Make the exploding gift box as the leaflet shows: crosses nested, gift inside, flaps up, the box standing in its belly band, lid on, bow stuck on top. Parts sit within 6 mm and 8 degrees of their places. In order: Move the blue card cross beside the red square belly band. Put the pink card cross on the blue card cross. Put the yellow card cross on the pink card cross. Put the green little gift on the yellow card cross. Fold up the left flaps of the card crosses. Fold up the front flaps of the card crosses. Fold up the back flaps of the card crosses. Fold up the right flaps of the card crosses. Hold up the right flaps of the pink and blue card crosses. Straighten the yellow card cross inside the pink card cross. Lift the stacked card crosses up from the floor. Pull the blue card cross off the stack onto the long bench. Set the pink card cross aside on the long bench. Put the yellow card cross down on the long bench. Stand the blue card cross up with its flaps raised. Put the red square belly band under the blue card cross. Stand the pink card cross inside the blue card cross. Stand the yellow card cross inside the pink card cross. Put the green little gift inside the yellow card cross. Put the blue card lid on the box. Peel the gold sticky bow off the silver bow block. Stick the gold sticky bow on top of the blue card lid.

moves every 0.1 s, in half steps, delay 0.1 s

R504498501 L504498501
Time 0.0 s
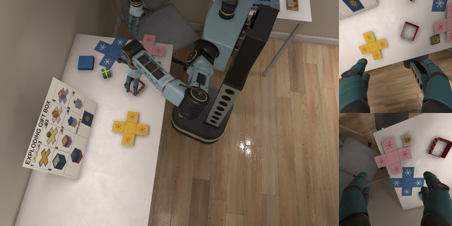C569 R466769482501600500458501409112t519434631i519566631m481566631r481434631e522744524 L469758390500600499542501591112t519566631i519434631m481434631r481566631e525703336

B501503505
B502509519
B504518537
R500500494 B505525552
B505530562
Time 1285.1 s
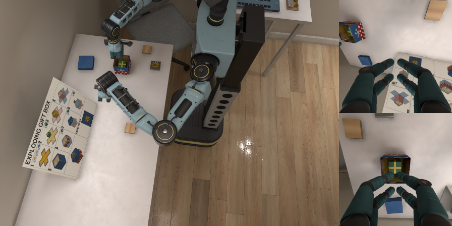C569 R435798450501600500491500400004t519490631i519510631m481509631r481491631e489737505 L428776381473593523494522403006t519511631i519489631m481488631r481511631e500733318

R489456506
R491462505
R493470505
R494478503
R498488502
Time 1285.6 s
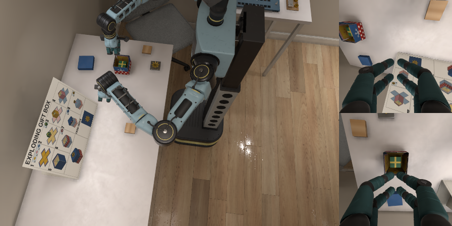C569 R432789451501600500491500400004t519490631i519510631m481509631r481491631e488734504 L428776381473593523494522403006t519511631i519489631m481488631r481511631e500733318

hold
hold
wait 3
R504498501
Re500492498
hold
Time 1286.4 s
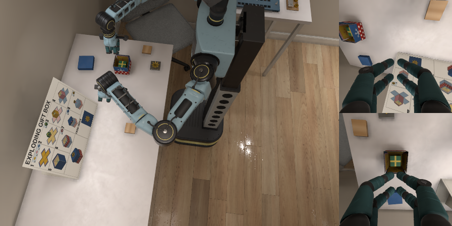C569 R432788451501600500491500400004t519490631i519510631m481509631r481491631e488733504 L428776381473593523494522403006t519511631i519489631m481488631r481511631e500733318

hold
hold
hold
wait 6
B500507500
B501519500
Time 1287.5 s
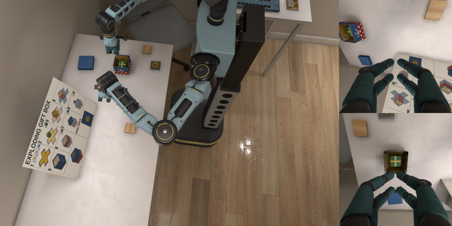C569 R432788451501600500491500400004t519490631i519510631m481509631r481491631e488732504 L428776381473593523494522403006t519511631i519489631m481488631r481511631e500732318

B501533500
R501500490 B502543500
B502549500
B502550500
B501545500
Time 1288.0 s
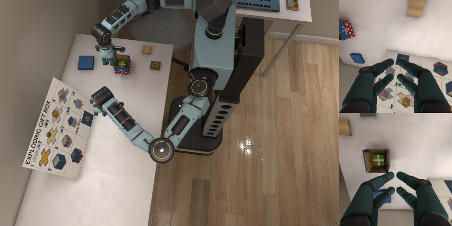C569 R429788431501600500491501400004t519490631i519510631m481509631r481491631e485732487 L425777361473593523494523403006t519511631i519489631m481488631r481511631e497732301

B501535500
B501521500
hold
hold
hold
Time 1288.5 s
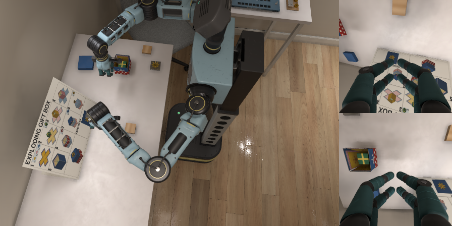C569 R426788419501600501491501400004t519490631i519510631m481509631r481491631e482732472 L423777348473593524493523403006t519511631i519489631m481488631r481511631e494732286

hold
hold
hold
hold
hold
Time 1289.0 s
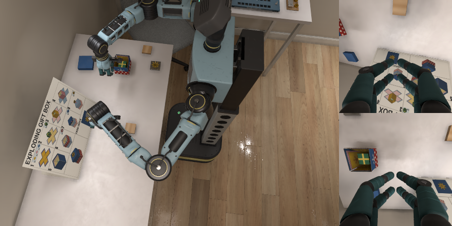C569 R426788419501600501491501400004t519490631i519510631m481509631r481491631e482732472 L423777348473593523494523403006t519511631i519489631m481488631r481511631e495732286

hold
L502500502
Re499504496 L502506500e498508502
R502498500e499508496 L502512500e498514502
Re497512496 L502518502e498522502
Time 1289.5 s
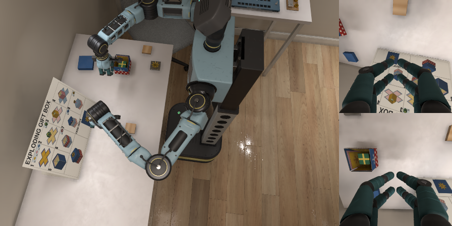C569 R427788419501600500491500400004t519490631i519510631m481509631r481491631e482732472 L423777349473593523494522403006t519511631i519489631m481488631r481511631e495732286

R502496502e498514498 L502524502e496528503
Re498518498 L502530502e498534502
Re497520496 L502536502e496538503
Re497524496 L504542501e498544502
Re497526496 L504548501e498548502
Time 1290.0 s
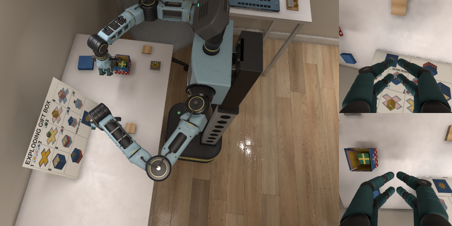C569 R426788419501600500491500400004t519490631i519510631m481509631r481491631e482735472 L423783349473593523494522403006t519511631i519489631m481488631r481511631e495738286

Re499526494 L502550502e496548503
Re499526494 L502552502e496550503
Re499528492 L502554502e496554503
Re499530492 L502556502e498560502
Re499528492 L502554502e496554503
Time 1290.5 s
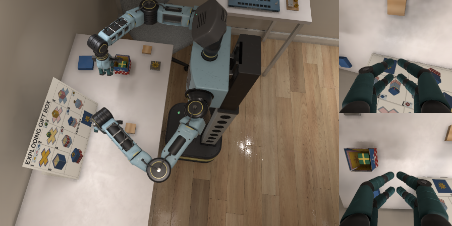C569 R426788419501600500491500400004t519490631i519510631m481509631r481491631e482740472 L423794349473593523494522403006t519511631i519489631m481488631r481511631e495748286

Re499528490 L502552502e498554502
Re499526490 L502546502e498548500
Re501526490 L502546502e498550502
R504500501e501524490 L504544501e498548500
Re500526488 L502542502e498550502
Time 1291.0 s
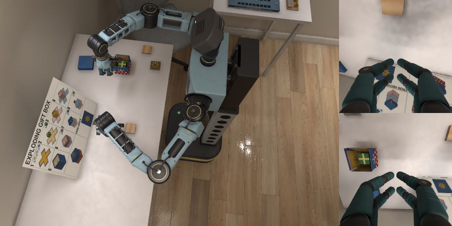C569 R426788419501600500491500400004t519490631i519510631m481509631r481491631e482746471 L423805349473593523494522403006t519511631i519489631m481488631r481511631e495758286

Re500526488 L502538502e498548500
R502500502e500524488 L502534502e496544503
Re500520488 L502528502e496536503
Re501514490 L502520502e498526502
L502514502
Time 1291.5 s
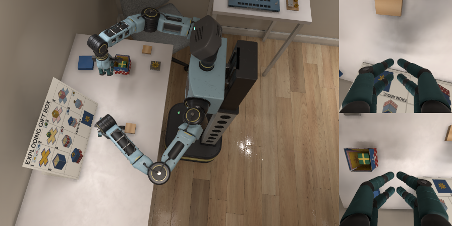C569 R426788419501600500491500400004t519490631i519510631m481509631r481491631e482751469 L423812349473593523494522403006t519511631i519489631m481488631r481511631e495768286

hold
hold
Re499502496 Le498504502
hold
hold
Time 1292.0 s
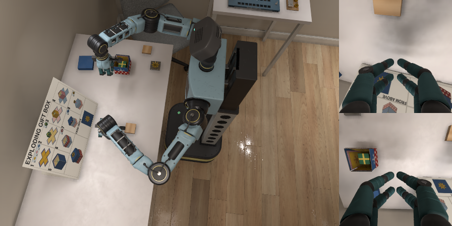C569 R426788419501600500491500400004t519490631i519510631m481509631r481491631e482751468 L423814349473593523494522403006t519511631i519489631m481488631r481511631e495769286

hold
R497502510500500502500t500494500i500507500m500507500r500493500
R489506520501498506500t500482500i500518500m500519500r500481500
R477510535501498508500t500471500i500529500m500529500r500470500
R468512549500496512500t500465500i500536500m500536500r500463500
R463510555500496514500t500467500i500536499m500535500r500464500
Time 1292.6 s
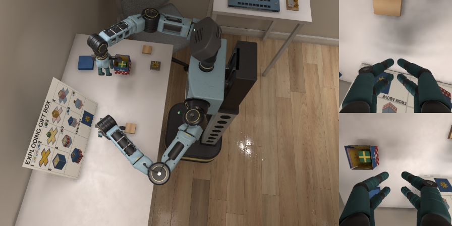C569 R425789421499600501492501400035t519473631i519525632m481525631r481475631e482752470 L423814349473593523493522403006t519511631i519489631m481488631r481511631e495770286

R461510556500496514500i500525499
R461508556500496514500t500489499r500487499
R461510558500496514500
R461512558502496516500
R464516559502496516500
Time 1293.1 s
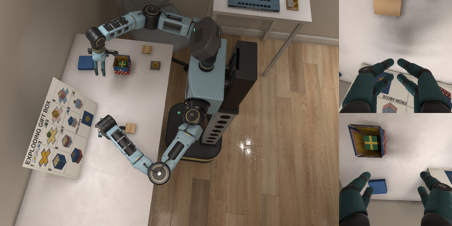C569 R416791432489599500495500400103t519440631i519559631m481559632r481441631e483753476 L423814349473593523494522403006t519511631i519489631m481488631r481511631e495770286

R463518555502496516500
R465522553500496514500
R462528550500498514500
R462534546500498512500
R463540539502498512500
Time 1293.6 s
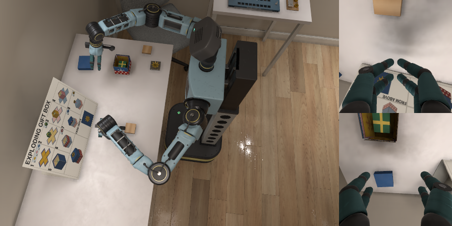C569 R408795444480598500498500400104t519440631i519560631m481559631r481440631e484756481 L423814349473593523494522403006t519511631i519489631m481488631r481511631e495770286

R462544535502498512500
R464546533502498512500
R462548531500496512500
R462550533500496512500
R464552533500498512500
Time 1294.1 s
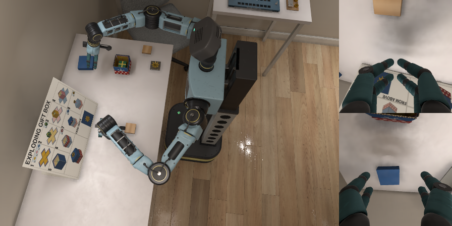C569 R399804451472596501499500400104t519440631i519560631m481559631r481440631e484761482 L423814349473593523494522403006t519511631i519489631m481488631r481511631e495770286

R468546531501498510500
R473540526501498508500
R478530519501498508500
R486522514
R493512509
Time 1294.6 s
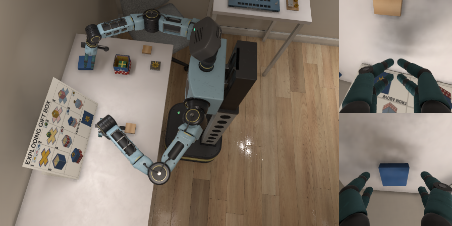C569 R392813457467594500501501400104t519440631i519560631m481559631r481440631e484765480 L423814349473593523494522403006t519511631i519489631m481488631r481511631e495770286

hold
hold
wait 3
R502500500
hold
hold
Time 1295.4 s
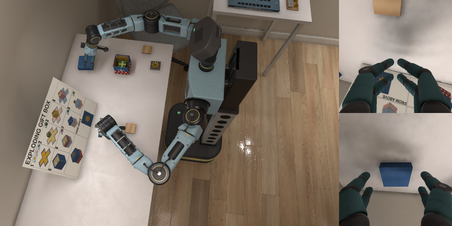C569 R390815458465594500501501400104t519440631i519560631m481559631r481440631e484766479 L423814349473593523494522403006t519511631i519489631m481488631r481511631e495770286

R504498499
hold
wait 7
R500504502t500503501i500497501m500498501r500503501
R498510502t500508502i500489502m500490502r500511502
R496518501t500504501i500496501m500496501r500504501
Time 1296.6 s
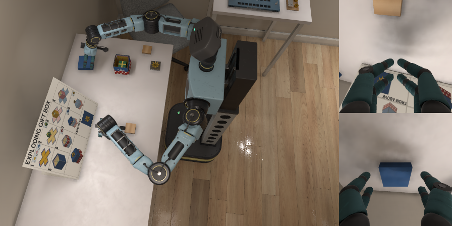C569 R390815457465594500501501400101t519441631i519559632m481559632r481441632e484766479 L423814349473593523494522403006t519511631i519489631m481488631r481511631e495770286

R496522501500500498500t500508501i500488502m500488502r500512502
R494526501t500500499i500500499m500500499r500500499
R492526501500500498500t500505500i500491500m500492500r500509500
R494528501t500495499i500507498m500507498r500493498
R496528501
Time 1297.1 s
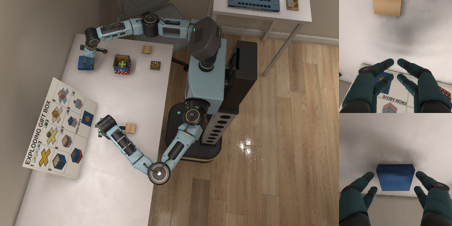C569 R388821457466594500501501400084t519449632i519549633m481549633r481451633e483768474 L423814349473593523494522403006t519511631i519489631m481488631r481511631e495770286

R498526500500500500500
R498524500
R502518500
R504514499
hold
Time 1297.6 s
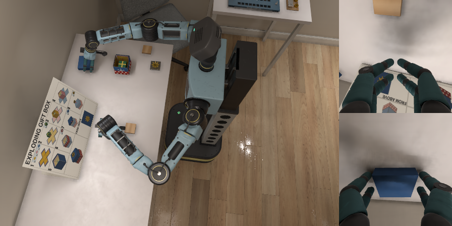C569 R387826457467594500502500400097t519443631i519557631m481557631r481444631e482769469 L423814349473593523494522403006t519511631i519489631m481488631r481511631e495770286

hold
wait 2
Rt500504500i500496500m500496500r500505500
hold
Rt500504500i500496500
Rt500504500i500496500m500496500r500505500
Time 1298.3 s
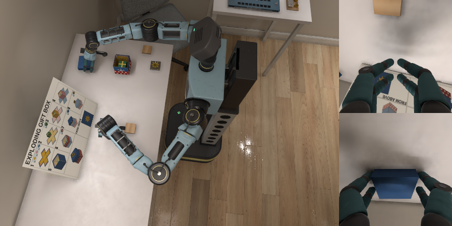C569 R387826457467594500502501400091t519447631i519554631m481554631r481447631e482770469 L423814349473593523494522403006t519511631i519489631m481488631r481511631e495770286

Rt500504500i500496500m500496500r500505500
Rt500504500i500495500m500496500r500505500
Rt500504500i500495500m500496500r500505500
Rt500501500i500499500m500499500r500502500
Rt500504501i500493501m500494501r500507501
Rt500507501i500487501m500488501r500513501
Rt500508501i500486501m500487501
Rt500507500
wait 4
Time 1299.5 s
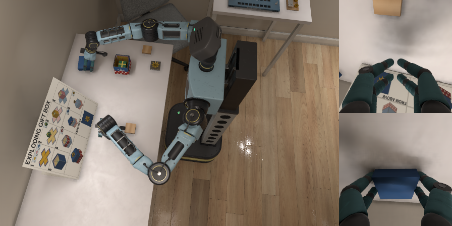C569 R387826457467594500502501400081t519452631i519550631m481550632r481452631e482770469 L423814349473593523494522403006t519511631i519489631m481488631r481511631e495770286

hold
R506498503
hold
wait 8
R506488499
R510478501
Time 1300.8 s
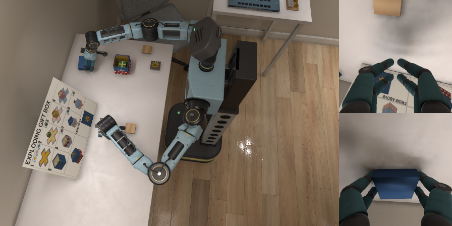C569 R387826457467594500502501400081t519452631i519550631m481550632r481452631e482770470 L423814349473593523494522403006t519511631i519489631m481488631r481511631e495770286

R512460500
R514448502
R518442502e506472531
R524442501
R528444498500502498500
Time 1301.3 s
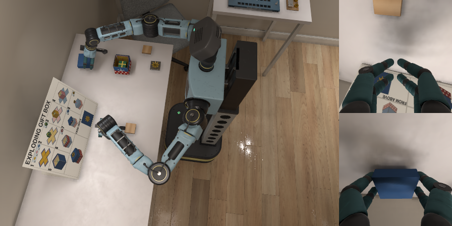C569 R389819457466594500502501400081t519452631i519550631m481550632r481452631e483767475 L423814349473593523493522403006t519511631i519489631m481488631r481511631e495770286

R534448497498504498500
R538452497497504496500
R542452498495504497500
R544452498495504497500
R544454496495504497500
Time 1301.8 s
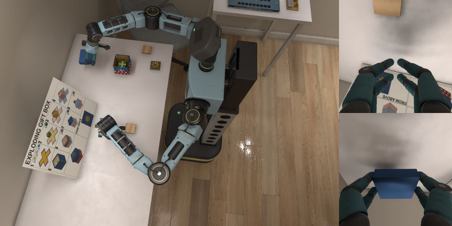C569 R395808456467594500499500400081t519452631i519549631m481549632r481452631e485763484 L423814349473593523493522403006t519511631i519489631m481488631r481511631e495770286

R546456496497504496500
R548458495497504496500
R552464497497506496500e516484532
R554472497495506497500
R558480496
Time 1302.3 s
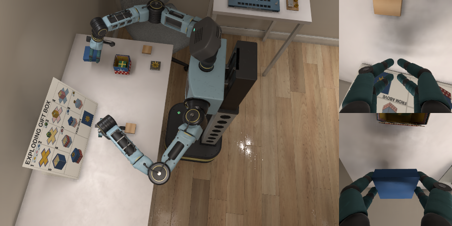C569 R404800455469595499496498400081t519452631i519549631m481549632r481452631e489760492 L423814349473593523493522403006t519511631i519489631m481488631r481511631e495770286

R562488496495502497500
R566492495497502496500
R568496495497504496500
R566496493497504496500
R564496493497504496500e524496529
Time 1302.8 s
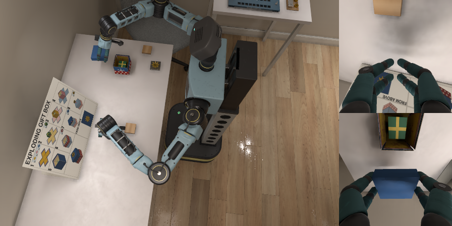C569 R416797454470595498493496400081t519452631i519549631m481549632r481452631e494759500 L423814349473593523493522403006t519511631i519489631m481488631r481511631e495769286

R564496493497504496500
R562496494497504496500
R562500494
R559504492497502496500
R560512494497502496500
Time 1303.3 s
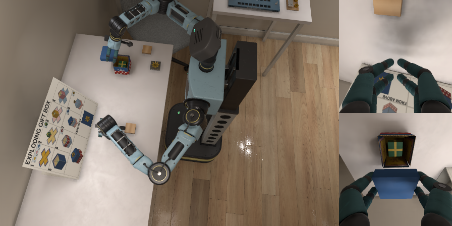C569 R429796453471596498490495401081t519452631i519549631m481549632r481452631e499759506 L423814349473593523493522403006t519511631i519489631m481488631r481511631e494770286

R558518494497502496500
R550524495
R542526496
R530522498
R522518497
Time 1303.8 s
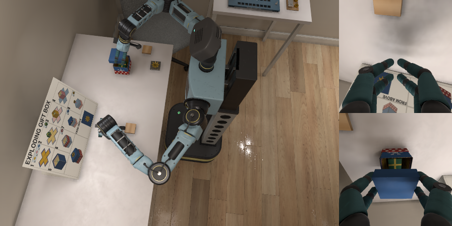C569 R440800452472596497489494401081t519452631i519549631m481549632r481452631e504761511 L423814349473593523493522403006t519511631i519489631m481488631r481511631e494770286

R514510498
hold
hold
hold
hold
